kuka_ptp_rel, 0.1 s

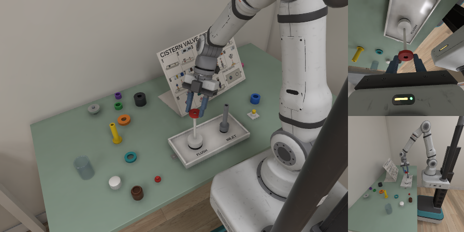R joints -7 13 130 31 54 42, 380 131 1000, -24 38 -89, -84 -54 0, 41. Torso joints 520. Base. Camera -195 442 1627, 66 -27 -70, -43 -90 -7

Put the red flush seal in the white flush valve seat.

PTP_REL {A1 -0.03, A2 0.43, A3 0.18, A4 0.26, A5 -0.53, A6 -0.39}
GRIP(30.8)
